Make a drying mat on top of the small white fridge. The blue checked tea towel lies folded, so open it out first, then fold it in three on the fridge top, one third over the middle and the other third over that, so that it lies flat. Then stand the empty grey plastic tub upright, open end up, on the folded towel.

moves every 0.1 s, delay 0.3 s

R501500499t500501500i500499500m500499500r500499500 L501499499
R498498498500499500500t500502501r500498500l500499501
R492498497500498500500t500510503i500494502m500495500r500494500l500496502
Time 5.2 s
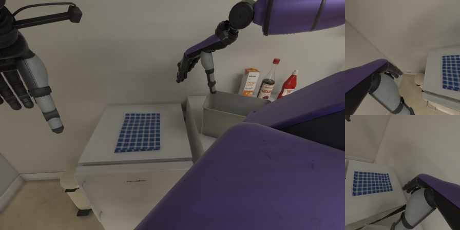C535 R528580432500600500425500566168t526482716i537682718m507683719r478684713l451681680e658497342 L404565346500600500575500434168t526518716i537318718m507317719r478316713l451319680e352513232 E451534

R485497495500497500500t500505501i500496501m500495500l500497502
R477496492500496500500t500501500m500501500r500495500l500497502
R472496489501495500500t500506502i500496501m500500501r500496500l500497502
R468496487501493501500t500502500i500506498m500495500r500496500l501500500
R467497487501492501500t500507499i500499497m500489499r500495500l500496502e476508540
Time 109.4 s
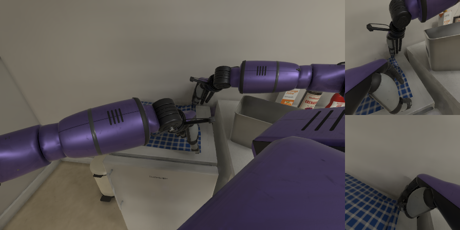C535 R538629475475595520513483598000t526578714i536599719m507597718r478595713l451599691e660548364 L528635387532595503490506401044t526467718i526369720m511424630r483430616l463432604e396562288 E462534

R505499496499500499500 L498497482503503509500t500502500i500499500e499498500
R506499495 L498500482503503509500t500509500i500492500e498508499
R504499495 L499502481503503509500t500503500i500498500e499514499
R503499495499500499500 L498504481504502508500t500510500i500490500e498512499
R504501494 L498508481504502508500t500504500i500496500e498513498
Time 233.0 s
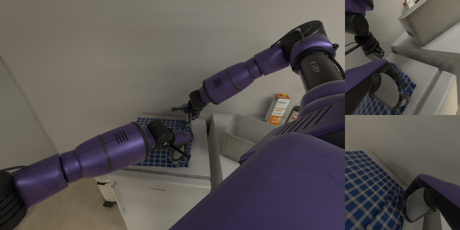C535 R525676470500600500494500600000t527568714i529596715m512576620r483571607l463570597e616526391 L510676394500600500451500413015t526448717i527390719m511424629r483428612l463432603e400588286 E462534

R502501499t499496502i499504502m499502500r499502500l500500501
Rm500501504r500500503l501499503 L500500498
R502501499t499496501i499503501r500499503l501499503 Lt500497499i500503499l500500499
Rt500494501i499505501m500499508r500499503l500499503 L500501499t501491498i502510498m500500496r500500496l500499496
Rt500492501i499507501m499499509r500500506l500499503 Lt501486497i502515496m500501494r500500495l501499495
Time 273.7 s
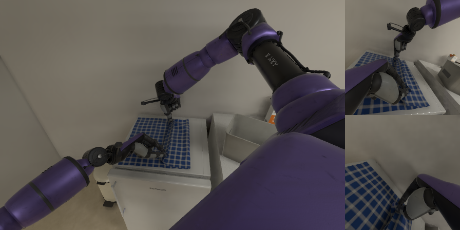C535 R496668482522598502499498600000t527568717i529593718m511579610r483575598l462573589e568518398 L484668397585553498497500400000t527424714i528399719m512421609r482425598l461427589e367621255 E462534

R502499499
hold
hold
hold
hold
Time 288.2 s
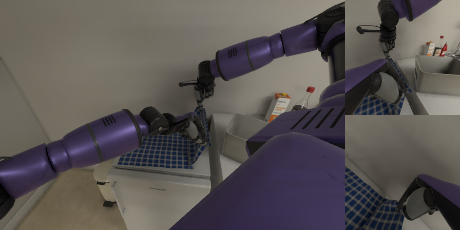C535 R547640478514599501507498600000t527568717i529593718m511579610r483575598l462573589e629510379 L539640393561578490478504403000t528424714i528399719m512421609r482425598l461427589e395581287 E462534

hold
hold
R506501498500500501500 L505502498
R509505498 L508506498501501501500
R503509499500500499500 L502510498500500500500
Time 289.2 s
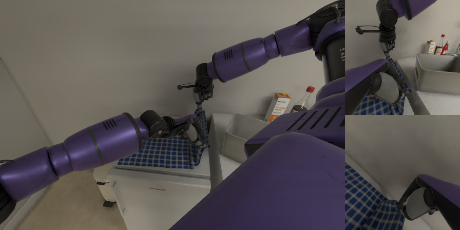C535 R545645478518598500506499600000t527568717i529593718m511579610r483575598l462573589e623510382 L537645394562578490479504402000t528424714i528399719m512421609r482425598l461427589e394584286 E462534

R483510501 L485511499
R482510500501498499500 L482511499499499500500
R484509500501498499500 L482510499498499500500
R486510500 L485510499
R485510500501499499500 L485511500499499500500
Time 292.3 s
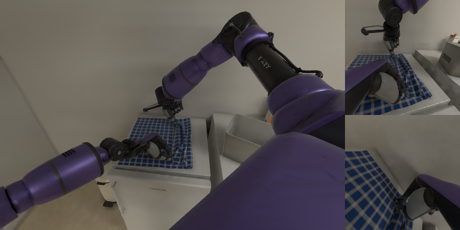C535 R503674482531595502498498600000t527568717i529593718m511579610r483575598l462573589e563520398 L495674397568573493491499400000t527424714i528399719m512421609r482425598l461427589e372603269 E462534

R505493499500501500500e498513503 L505493498
R508489499500501501500e507514504 L508490497
R511487497500501501500 L512486496501501501500
R514483497500501501500 L514482496
R513481497500501501500 L514481497500501500500
R515481497499501501500 L513482497500501500500
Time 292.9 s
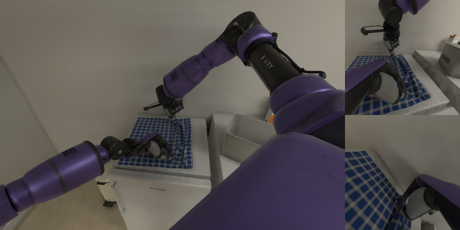C535 R504671481531595502499498600000t527568717i529593718m511579610r483575598l462573589e567519398 L497672396568573493491499400000t527424714i528399719m512421609r482425598l461427589e372601270 E462534

R516482498499501501500 L515482497500502500500
R517482498499502501500 L516481497
R516481497499502501500 L516481497500502500500
R517482496499502501500 L516483497
R517483497 L517484497500501500500
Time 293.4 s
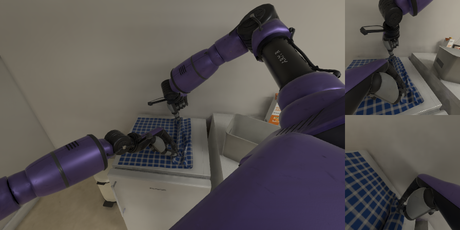C535 R511662480528596503500497600000t527568717i529593718m511579610r483575598l462573589e578514396 L503663396568573492489500401000t527424714i528399719m512421609r482425598l461427589e373597273 E462534

R519483497499501501500 L519484496501501500500
R519482497499501501500 L518483495501501501500
R520482497499502501500 L518482495501501501500
R520481498499502501500 L520482496501502500500
R521483498499502501500 L520483497502502500500
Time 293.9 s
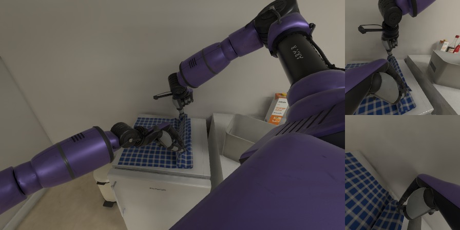C535 R520653479524597502502497600000t527568717i529593718m511579610r483575598l462573589e594509392 L513653395567573491486500401000t527424714i528399719m512421609r482425598l461427589e378591277 E462534

R523485498499501501500e505496498 L519483497
R523487497499501501500 L520484497502501500500
R522487498500502501500 L520487496
R522491498 L519492496501501501500
R522496498499501500500 L519495497501501500500
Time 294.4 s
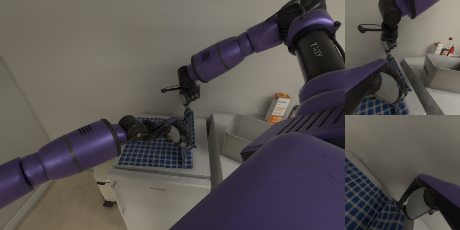C535 R529645478521598501504498600000t527568717i529593718m511579610r483575598l461573589e608506387 L523645394567574490483502401000t528424714i528399719m512421609r482425598l461427589e383586281 E462534

R522499498499501500500 L520499497501501500500
R523502497 L520503497501501499500
R523506497500502500500 L522507496502501499500
R523510497 L521511497502501499500
R522512498500501500500 L521514497
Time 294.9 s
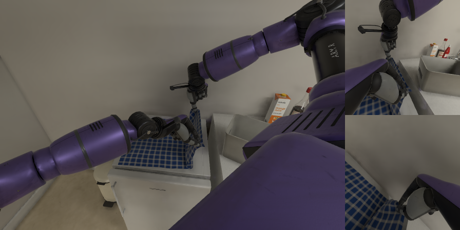C535 R540643477518598501506498600000t527568717i529593718m511579610r483575598l462573589e620509383 L533642393566575489480503402000t528424714i528399719m512421609r482425598l461427589e390586284 E462534

R521512499 L519515497500500499500
R520513498499501500500 L517516497501500499500
R516512497 L513514497501500498500
R509506497 L507508497
L501502498501499500500
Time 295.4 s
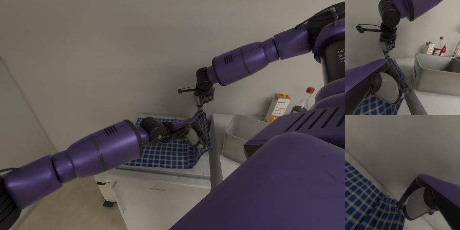C535 R549648477517598501507498600000t527568717i529593718m511579610r483575598l462573589e627513381 L543648392566574488478504403000t528424714i528399719m512421609r482425598l461427589e397590285 E462534

hold
hold
R503499499
hold
R503499499 L501500498
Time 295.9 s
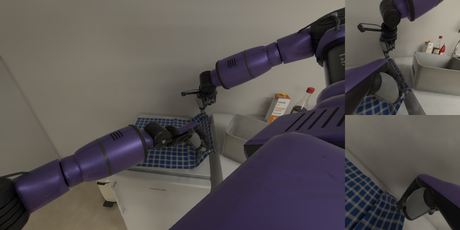C535 R553652476517599500508498600000t527568717i529593718m511579610r483575598l461573589e630516381 L546652392567573489478506403000t528424714i528399719m512421609r482425598l461427589e400593285 E462534

L501500497
R503499499
hold
hold
hold
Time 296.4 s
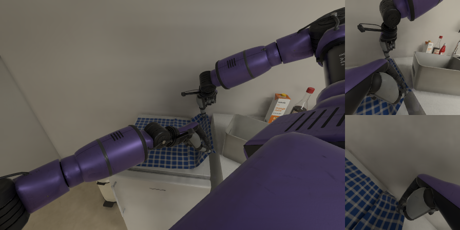C535 R553652476517598500508498600000t527568717i529593718m511579610r483575598l462573589e630516381 L546653392567573489478506403000t528424714i528399719m512421609r482425598l461427589e400593285 E462534

hold
R507508498 L505510497501501499500
R512519498 L510521496501501498500
R514525498 L512526496500501498500
R510521499 L509522498500500498500
R504512498 L503512498
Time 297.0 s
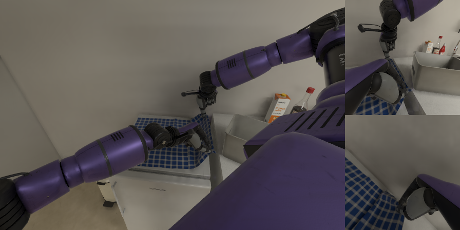C535 R555655476518598500508498600000t527568717i529593718m511579610r483575598l461573589e630518382 L547655392568573488477506403000t528424714i528399719m512421609r482425598l461427589e402596285 E462534

R497503498 L496505497
R488499500501499498500 L487500498501498500500
R480499501 L479499499500497501500
R474498501500499497500 L474499500499497502500
R474498500 L475499499498498502500
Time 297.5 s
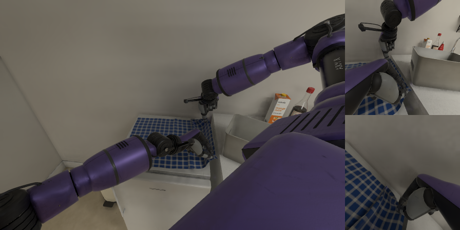C535 R556663476517598500508498600000t527568717i529593718m511579610r483575598l461573589e627520384 L549664392569571488476507403000t528424714i528399719m512421609r482425598l461427589e403601283 E462534

R477499500501498498500 L478501498498499502500
R480502500 L480503499498500502500
R479503501501498500500 L480505500498500502500
R479504501500498500500 L479505500498499501500
R479504501500498499500 L479505500498499501500
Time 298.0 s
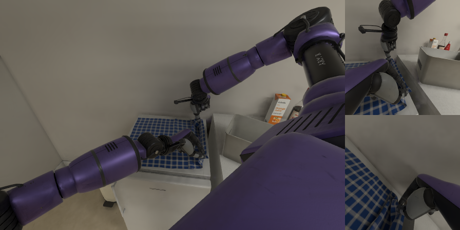C535 R545664477522597500506499600000t527568717i529593718m511579610r483575598l462573589e613516389 L537664393569572491481506402000t528424714i528399719m512421609r482425598l461427589e394599281 E462534

R479504500501498499500 L479505500498499501500
R479503501 L480505499498499501500
R480504501501499500500 L479505500499498501500
R480505501501498499500 L480504500499498501500
R480505501 L480505500
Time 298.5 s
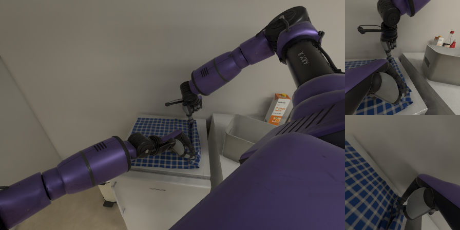C535 R532667478525597500503499600000t527568717i529593718m511579610r483575598l462573589e597516394 L525667394568573491484502401000t528424714i528399719m512421609r482425598l461427589e386599278 E462534

R480505501501499500500 L479505500499498500500
R480504502501499500500 L480505499499498500500
R480504501 L480504499499498500500
R479504502501499500500 L480504499
R480504501501499499500 L480505499499499501500
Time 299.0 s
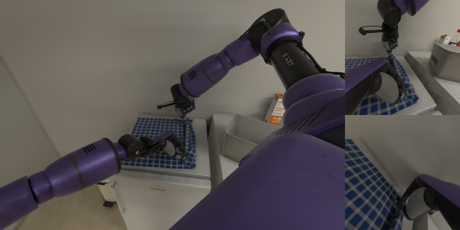C535 R522670479527596501502498600000t527568717i529593718m511579610r483575598l462573589e586518396 L514670395568573492487501401000t528424714i528399719m512421609r482425598l461427589e381600275 E462534

R479503501 L480505500500498501500
R481503501501498500500 L482504499
R484502501e470512503 L484503498
R488501500 L488501498499500500500
R493500500e477509501 L492500498
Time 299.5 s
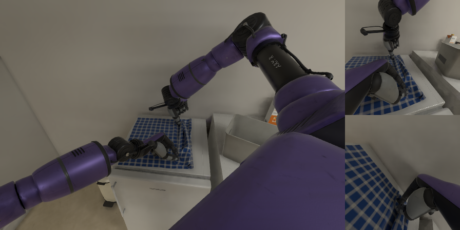C535 R509673481530596501501499600000t527568717i529593718m511579610r483575598l462573589e571521398 L502673396568573495491501400000t527424714i528399719m512421609r482425598l461427589e373601271 E462534

R498499499
R500499499
hold
hold
hold
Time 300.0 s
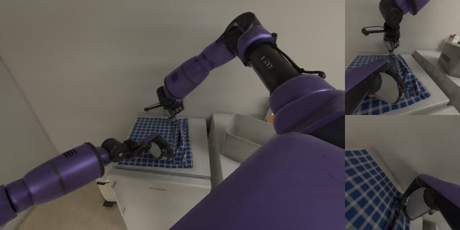C535 R504673481529596502499498600000t527568717i529593718m511579610r483575598l461573589e566520398 L497673396568573494491500400000t527424714i528399719m512421609r482425598l461427589e371601270 E462534

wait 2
L501499498
R502497499 L501497498
R503495498e495512503 L503495498
R505490498e503514504 L505491497
R507487498e506512504 L508487497
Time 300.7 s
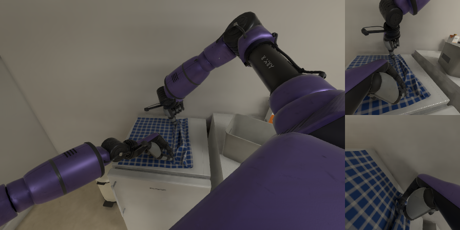C535 R504673481529596502499498600000t527568717i529593718m511579610r483575598l462573589e567520398 L497673396568573494491500400000t527424714i528399719m512421609r482425598l461427589e371601270 E462534

R509483497 L509483497500501501500
R510481497 L510480497
R512479498499501501500 L511480497499501501500
R513479498 L512478498500501501500
R514478499 L513479497500502501500
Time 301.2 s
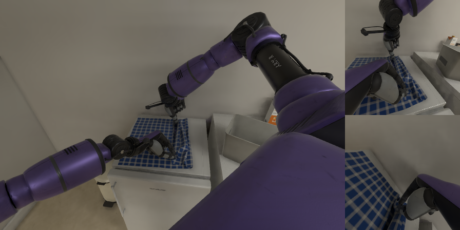C535 R507667480529596503499497600000t527568717i529593718m511579610r483575598l461573589e575519398 L500667396568573494490500400000t527424714i528399719m512421609r482425598l461427589e372597272 E462534

R514479499499501500500 L512480497
R513478499 L510480498500501500500
R513478498500502500500 L511479498500501500500
R513478497 L513479497500502501500
R514479498499501500500 L513478497
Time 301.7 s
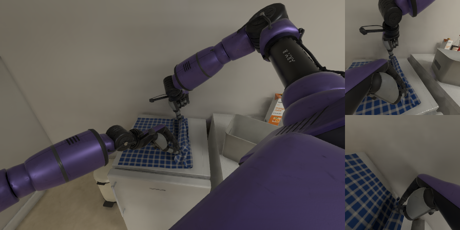C535 R512657480527596502500498600000t527568717i529593718m511579610r483575598l461573589e584514396 L505658396567574492489500401000t528424714i528399719m512421609r482425598l461427589e373592275 E462534

R514479498 L513478497
R513479498499501500500 L513479497501501500500
R514477498499501501500 L513478496501502501500
R515475498499501501500 L513476496
R516474497 L514474497501501501500
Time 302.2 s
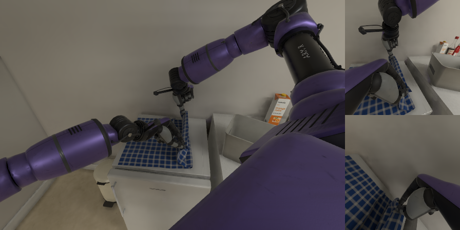C535 R518647479525597502502497600000t527568717i529593718m511579610r483575598l461573589e594509392 L511647395566575491486500401000t528424714i528399719m512421609r482425598l461427589e375585278 E462534

R515474497499502500500 L514474497
R514475498499502501500 L513476498501501501500
R514477498499501501500 L513477498501502501500
R517479498 L514479497501502500500
R517481498500501500500 L515482497502501500500
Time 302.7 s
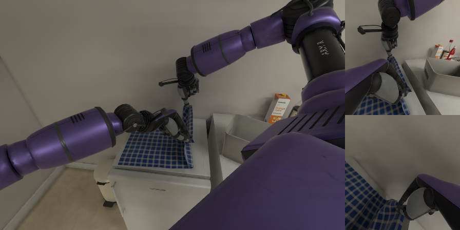C535 R526633478521598502504498600000t527568717i529593718m511579610r483575598l461573589e609505386 L518633394564576491484501401000t528424714i528399719m512421609r482425598l461427589e379576282 E462534

R516484498500502501500 L515486497502501500500
R516488498 L516489497
R518493499499501500500 L517494496501501500500
R519498498499501500500 L518498497501501500500
R521503497 L518503497501501499500
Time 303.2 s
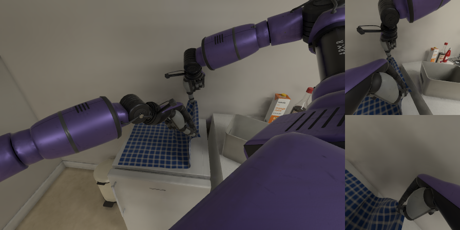C535 R532625478519598502505497600000t527568717i529593718m511579610r483575598l461573589e618505382 L525625394563577490482503402000t528424714i528399719m512421609r482425598l461427589e382572284 E462534

R522506497500501500500 L519507496501501498500
R523510497 L520512496501501497500
R522512498500502500500 L520514496501501497500
R521515498 L520516496500501497500
R520515498 L518516496500500497500
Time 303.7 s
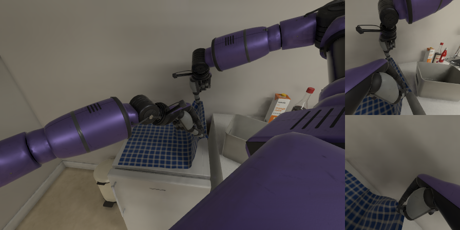C535 R543627477517598502506497600000t527568717i529593718m511579610r483575598l461573589e630510378 L536627393564576489479504402000t528424714i528399719m512421609r482425598l461427589e390574286 E462534

R519515497 L516516496501500497500
R518514497 L514516496
R516515497 L513517497501500498500
R515517498 L512517497501500498500
R513518498 L510518497501500498500
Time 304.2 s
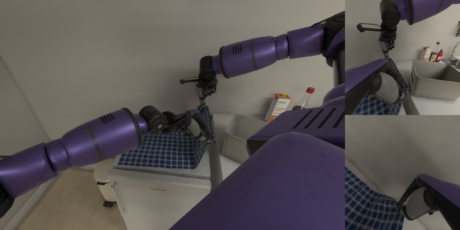C535 R551635476517599501507498600000t527568717i529593718m511579610r483575598l461573589e636515377 L544635391567573487476505403000t528424714i528399719m512421609r482425598l461427589e395580287 E462534

R512516499 L508516498
R509511498 L507514497
R507508498 L506510497501499499500
R505504498500500500500 L503507497
hold
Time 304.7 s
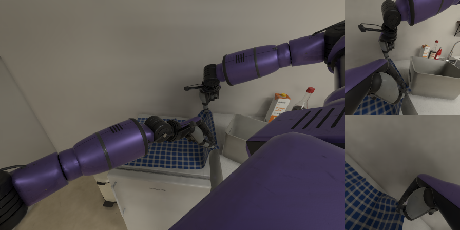C535 R557644476518598501507498600000t527568717i529593718m511579610r483575598l461573589e639521376 L550644391569571487475506403000t528424714i528399719m512421609r482425598l461427589e400588286 E462534

L500500498500500500500
hold
hold
hold
hold
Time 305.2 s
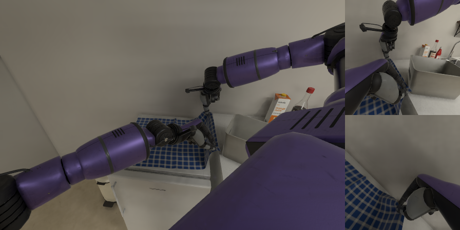C535 R558646475517598500507498600000t527568717i529593718m511579610r483575598l461573589e640522376 L551647391570570488476507403000t528424714i528399719m512421609r482425598l461427589e401591286 E462534

hold
R502497499 L500498497
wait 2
R502498498
L501499498
R502498499 L500499498
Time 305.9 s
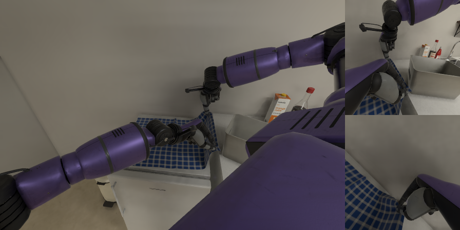C535 R558646475518598500507498600000t527568717i529593718m511579610r483575598l461573589e640522377 L551646391570571488476507403000t528424714i528399719m512421609r482425598l461427589e401590286 E462534

R500500499 L498501498
R497503499 L496504499500499501500
R494506500500500499500 L493507499
R492508501500499498500 L490508499499498501500
R488508501 L487510499
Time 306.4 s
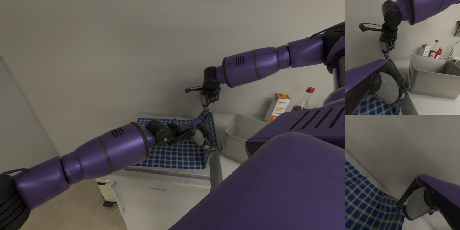C535 R557647475517598500507498600000t527568717i529593718m511579610r483575598l461573589e639522377 L550647391570571488476507403000t528424714i528399719m512421609r482425598l461427589e401591286 E462534

R487509501501499499500 L485510498500499501500e493513494
R486508501501499499500 L484509498499499501500
R484507501501499499500 L484508499499498501500
R482506500501499499500 L484507499498499501500
R483505499501498500500 L484507499498499502500
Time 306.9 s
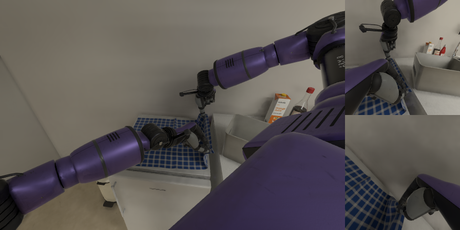C535 R551653477521598500506499600000t527568717i529593718m511579610r483575598l461573589e627518383 L542653392569572490479506402000t528424714i528399719m512421609r482425598l461427589e396593284 E462534

R482504500501498500500 L483505500
R483504501501498500500 L483505500499500502500
R482504501501498500500 L482505500498499501500
R482504501501498500500 L481505500498499501500
R482504500501499499500 L483506499499499501500
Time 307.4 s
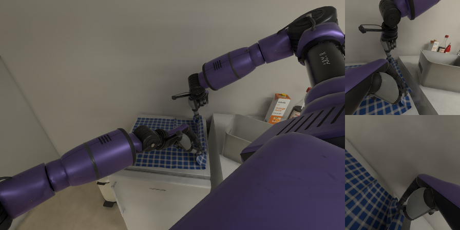C535 R540656478524597500504499600000t527568717i529593718m511579610r483575598l461573589e614516389 L533657393568573490481503402000t528424714i528399719m512421609r482425598l461427589e390593282 E462534

R483506500 L483506499499499501500
R482507500501499499500 L482507500499498501500
R483506501 L481507500
R483505501500499499500 L483507498499499500500
R483505501 L482507498498498500500
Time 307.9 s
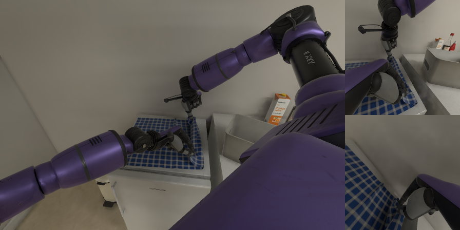C535 R531660478526597501502498600000t527568717i529593718m511579610r483575598l461573589e601516393 L522660394567573490485501401000t528424714i528399719m512421609r482425598l461427589e384594279 E462534

R482506501501499500500 L483507499
R483506501 L482507499499498501500
R484506500501498501500 L482508499
R484506500 L483507499500499501500
R483506500 L484508499500499501500
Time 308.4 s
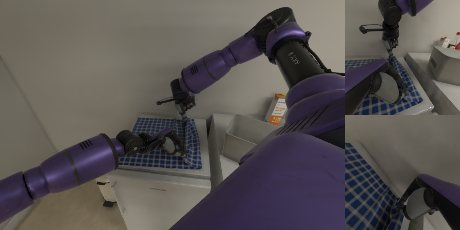C535 R522664479528596500502499600000t527568717i529593718m511579610r483575598l461573589e591517395 L514664395568573491487500401000t528424714i528399719m512421609r482425598l461427589e380596276 E462534

R483507501501499501500 L483508499500498500500
R483507501 L483507499
R484507501 L483506499500499500500
R483506500 L483506500
R483506499 L484507499
